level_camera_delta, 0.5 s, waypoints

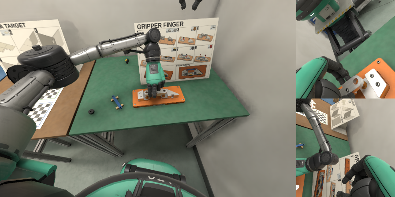R 125 69 413, 0 100 0, -91 0 42, 7, tips 16 31 125, 15 63 125, 6 43 74, -10 41 66, -21 39 59. L 9 359 310, 4 100 0, -7 0 100, 20, tips 16 -30 124, 24 -66 125, 7 -65 124, -10 -43 56, -22 -42 51. Base. Camera 422, -2 80 60, 100 2 0

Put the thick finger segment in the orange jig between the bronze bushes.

R500500500500500500499t500500500i500500500m500500500r500500499l500500500 L500510500500501500485t502476491i498512496m499512495r500500500l501500500 B500500500
